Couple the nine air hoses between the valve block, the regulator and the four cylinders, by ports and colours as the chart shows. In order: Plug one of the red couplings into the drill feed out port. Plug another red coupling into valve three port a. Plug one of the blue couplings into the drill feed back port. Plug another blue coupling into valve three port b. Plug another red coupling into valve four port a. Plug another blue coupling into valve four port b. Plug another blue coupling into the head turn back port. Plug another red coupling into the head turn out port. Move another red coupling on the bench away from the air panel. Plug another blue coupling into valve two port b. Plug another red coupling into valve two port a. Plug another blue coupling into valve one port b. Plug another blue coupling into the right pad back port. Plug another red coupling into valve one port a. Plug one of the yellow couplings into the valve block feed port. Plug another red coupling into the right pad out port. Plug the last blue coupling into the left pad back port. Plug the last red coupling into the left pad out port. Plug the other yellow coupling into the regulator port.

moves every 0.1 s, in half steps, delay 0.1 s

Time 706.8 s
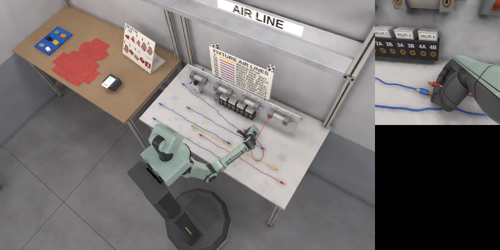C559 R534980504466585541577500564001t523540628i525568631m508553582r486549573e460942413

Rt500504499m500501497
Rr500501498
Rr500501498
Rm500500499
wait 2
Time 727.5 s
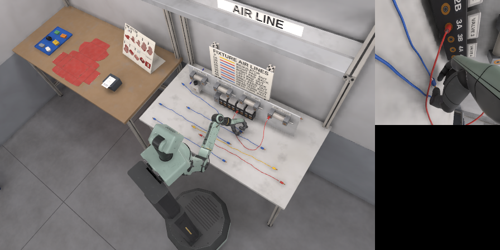C559 R526976500541577450575503566011t523535629i524578630m508553590r487548580e447941430

R495504505
R493502507
R493500507
R495500505
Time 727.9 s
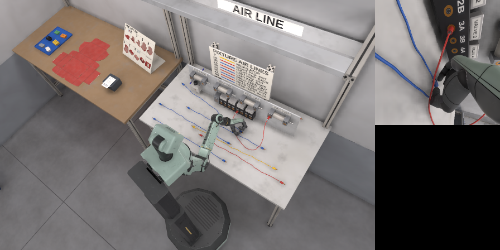C559 R525977502541577450575503566011t523535629i524578630m508553590r487548580e446940430

R495500505
hold
hold
hold
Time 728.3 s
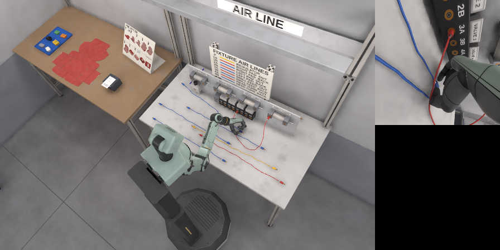C559 R524977503541577450575503566011t523535629i524578630m508553590r487548580e446940431

R500502500
R500504500
R500506500
R500506500
R500504500
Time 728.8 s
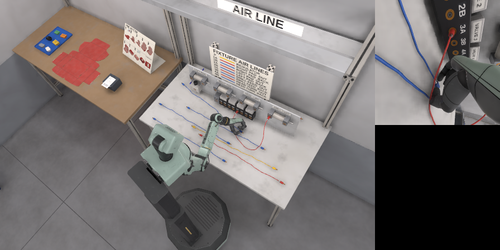C559 R524978503541577450575503566011t523535629i524578630m508553590r487548580e446940431

R500502500
R500504500
hold
Ri499501501
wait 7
R500504500502500500500t500503500i500497501
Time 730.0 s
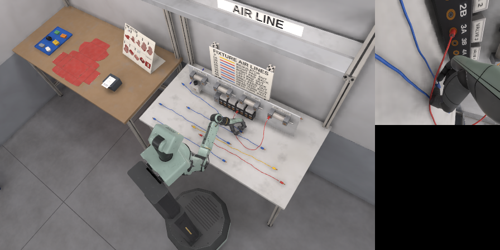C559 R524979503541577451575503566011t523535629i523578630m508553590r487548580e446940431

R500506500505500495500t500505500i501495501
R500504498505500493500i501495500
Ri501495500
Ri501495500
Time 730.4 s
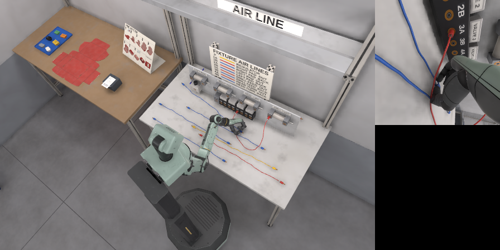C559 R524979503544577453575498566005t523539629i524573631m508553590r487548580e445941429

R500504498500500500500t500501500i501495500
Rt500502500i500495500
R498504498t500504500i500495500
Rt500501499i500498499m500500499
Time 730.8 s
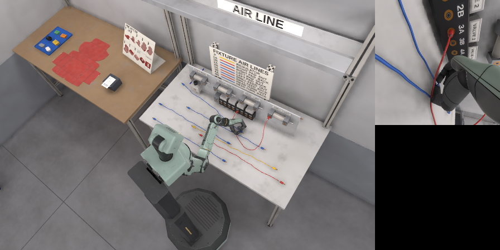C559 R524978503544577454575497566001t522540629i524569631m508553590r487548580e445941429

R500502498t501504498i501496498m500500497r500500497
Rt501505498i501495498m500500496r500500496
Rt500504498m500500496
Ri500497499m500500496r500500497
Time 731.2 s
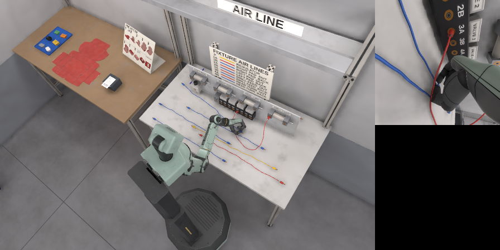C559 R524978503544577453575498566001t522541629i525568631m508553586r487548576e445941429

R500504498i500496498m500500496r500500497
Ri501496498m500500496r500500497
Rt501505498m500500496r500501497
Rm500500497r500501497
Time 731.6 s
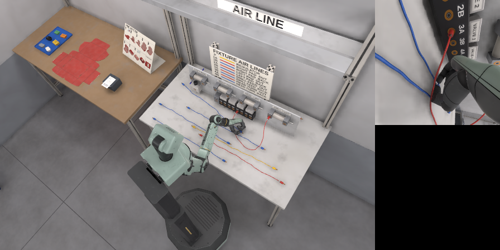C559 R524978503544577454575498566001t522541629i525568631m508553581r487549572e445941429

Rm500501497
Rr499501498
R500502500t501507497i501493497
R500496500t501510495i502490495
R500492500t501511495i502489495m500500499r500501499
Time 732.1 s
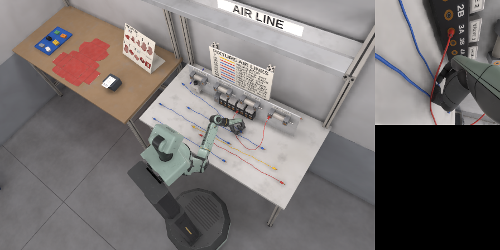C559 R524978503544577453575498566001t522541629i525568631m508554578r486550569e445941429

R500488500t501508496i501492496r500501498
R500484500t500506498i500495498m500500498
R498484500
R498484500i501495497
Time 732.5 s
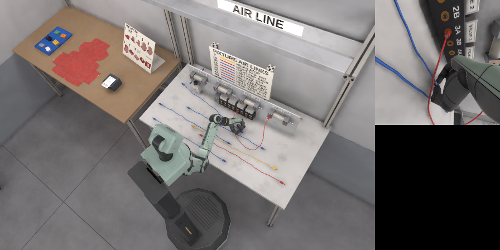C559 R524975503544577453575498566001t522541629i524568631m508554576r486551568e445941429

R500484500
R502488500
R500494500
hold
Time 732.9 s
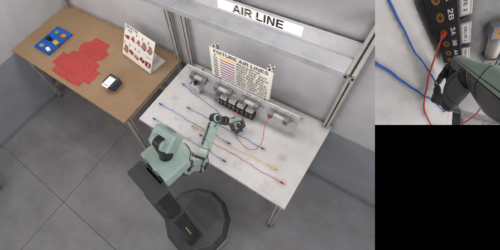C559 R524973503544577453575498566001t522541629i524568631m508554576r486551568e445941430

hold
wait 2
R499490496
R499480492
R498472488500498500500
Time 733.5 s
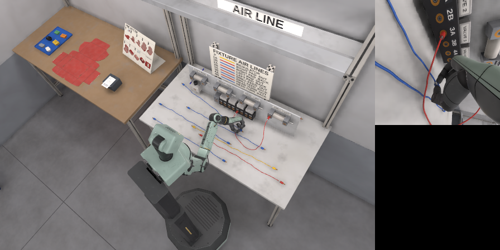C559 R524971502544577453575498567001t522541629i524568631m508554576r486551568e445941429

R495464485
R497454480498498500500
R500448476498496502500t501506497i501494497
R502446473
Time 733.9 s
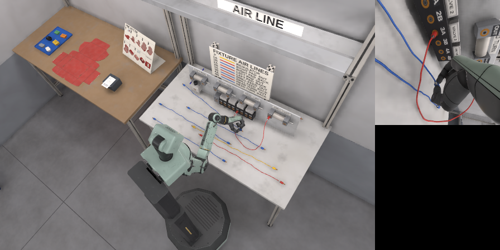C559 R523962499545577454573498568001t522541629i524568631m508554576r486551568e445942427

R503448469498496500500
R504452467498492500500t501507497
R506454464498490500500t501506497
R507456460500486500500t501507497i501493497
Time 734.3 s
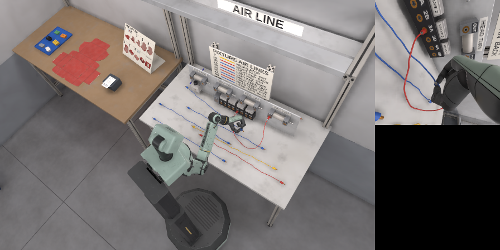C559 R524951492547577456569499572001t522541629i524568631m508554576r486551568e445943424

R509458458500482500500t501508496i501492496
R512462453498482500500t501509495i502491495
R516464453498484500500t501511495i502490495
R518466454500484500500i502489494
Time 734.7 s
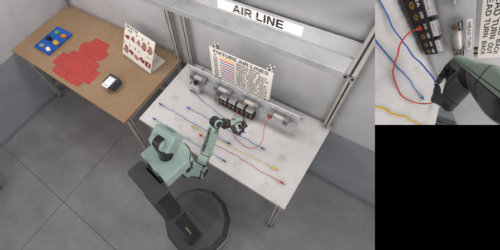C559 R527942482552577463559499581001t522541629i524568631m508554576r486551568e445945417

R520466454500484500500
R522468454500484500500
R524472453500482500500
R526474453498482500500
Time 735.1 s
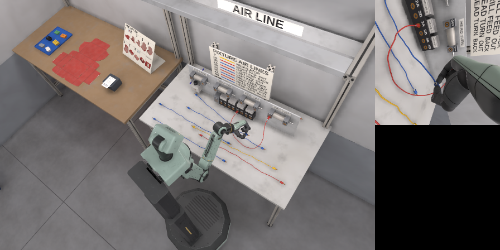C559 R531935472557577470548499588001t522541629i524568631m508554576r486551568e447945413

R528474453498482500500
R533478456500478500500
R538484459500476500500
R537490465500474500500
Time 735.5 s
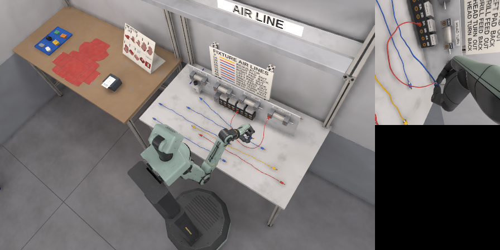C559 R538930463561577480532499595001t522541629i524568631m508554576r486551568e451945409

R536492472500472500500
R536494475500472500500
R539494477500472500500
R541496477500472500500
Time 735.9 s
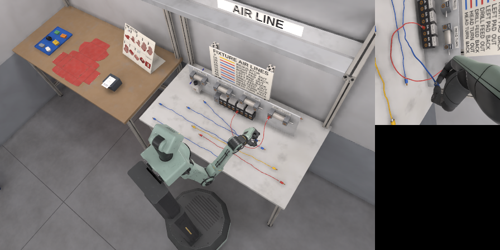C559 R547928457564577494511499599001t522541629i524568631m508554576r486551568e458944406

R543496478500472500500
R541496481500472500500
R542498485498470502500
R540498487498470502500
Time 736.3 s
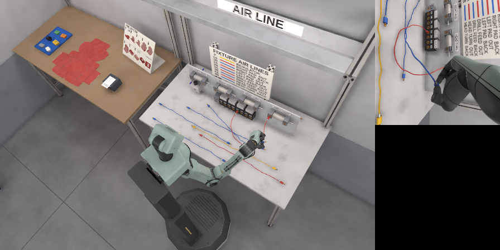C559 R556927453564577508489499599001t522541629i524568631m508554576r486551568e469940404

R537498490500472500500
R534498494500472500500
R530498499500472500500
R527498503500472500500
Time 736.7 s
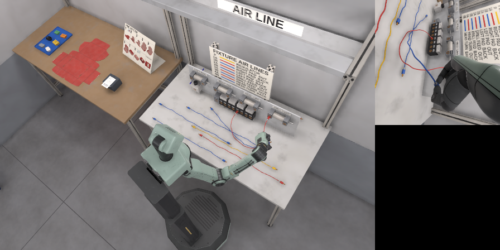C559 R564927452560577522466500594001t522541629i524568631m508554576r486551568e480935402

R524500510500472500500
R526504520500472502500
R529506529500470502500
R535508539498472500500
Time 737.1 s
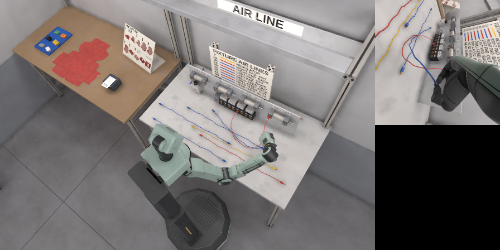C559 R570927456553577535446499584001t522541629i524568631m508554576r486551568e490928403

R538510542498474500500
R538510544498476500500
R536510545500478500500
R536510545500478500500
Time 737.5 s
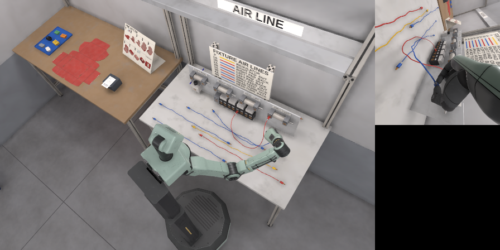C559 R578929466545578544430500571001t522541629i524568631m508554576r486551568e501918408

R536508543500478500500
R531504539500486500500
R526504534
R521502527
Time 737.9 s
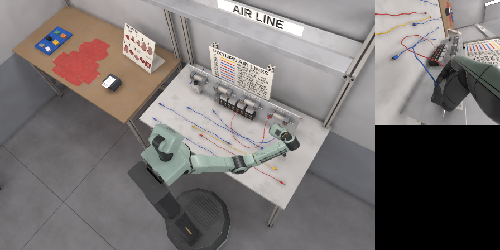C559 R585931475538578550421499561001t522541629i524568631m508554576r486551568e510908413

R513500518
R506500509
Rt502510495i502491495
Rt501507497i501494497
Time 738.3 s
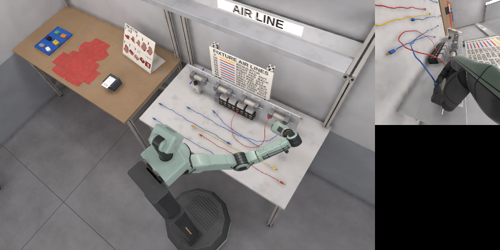C559 R588932479538578550421499562001t522541629i524568631m508554576r486551568e511906414

Rt501506497i501495497
hold
R502500502t501507497i501494497
R505500505500498500500
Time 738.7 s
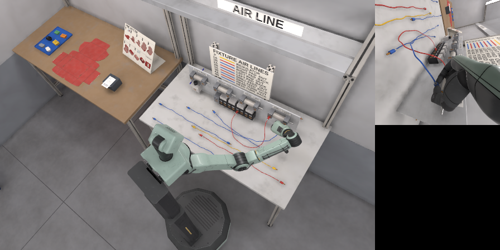C559 R588932479538578550421499562001t522541629i524568631m508554576r486551568e511906414

R505500507
R505498507
R505498507502500498500
R505500507
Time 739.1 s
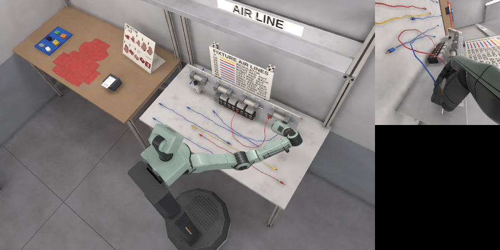C559 R589932480538578550421499561001t522541629i524568631m508554576r486551568e512904415

R503500508
R503498508
R503500506
R503500506
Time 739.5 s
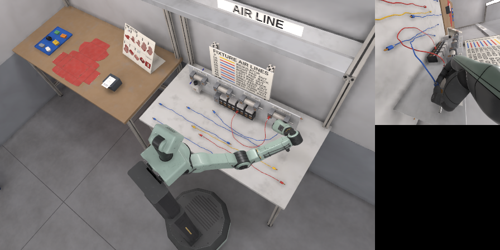C559 R590932482539577551421499561001t522541629i524568631m508554576r486551568e513903416

R503498506
R503498504
R503500504
R503500504
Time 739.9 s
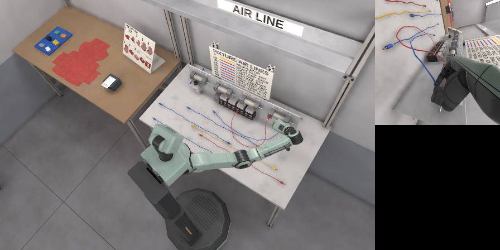C559 R591932483539577551421500561001t522541629i524568631m508554576r486551568e513902417

R503500504
hold
R503498504
R503500504t501505498i501495498
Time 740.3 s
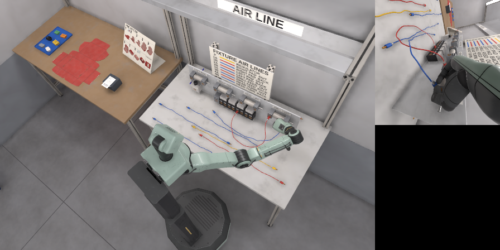C559 R591932484539577551421500561000t523546627i525563629m508554576r486551568e514901417

R503500504t501505498i501495498
R500498500t500500502i500500502m500499514r501497512
Rt499502502
Rt499503501
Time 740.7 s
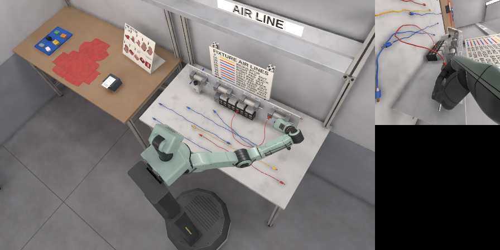C559 R592931484539577551421500561000t523547628i525563630m508552583r487549574e514900417

Rt500501500i500499500
Rt501504497i501495497m500500499r500500499
Rt501507496i501491495m500500496r500500496
Rt502512494i502488493
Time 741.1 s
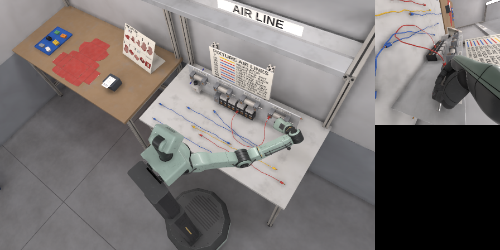C559 R592931484539577551421500561000t522548628i525563630m508553588r487548579e514900417

Rt503518489i504483488m500500496r500500496
Rt504522485i505479484m500500496r500500497
R500500502t504523485m500500496r500500497
R503500504m500500496r500500497
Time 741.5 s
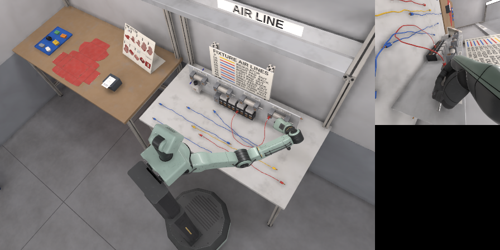C559 R592931484539577551421500561000t522549628i526561630m508553583r487548574e514900417

R503500506t504521487i504480486m500500496r500501497
R503500506m500500496r500501497
R505500503t504520487i504481486
R505500503t504519488i504482487m500501498r499501498
